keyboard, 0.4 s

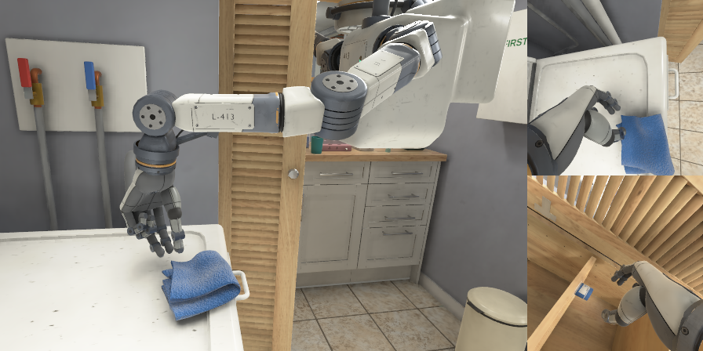R -143 86 1127, -98 12 -16, 16 1 -99, 59, tips 15 10 124, 24 84 126, 6 83 125, -10 40 66, -22 39 59. L -145 262 490, 32 90 -30, 66 -44 -61, 34, tips 15 -22 124, 24 -71 125, 6 -72 125, -10 -40 66, -21 -39 60. Camera 1256, 1 26 96, 100 -4 0

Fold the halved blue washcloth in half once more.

L> d6 f10 w4 k1 e15 l2 x1
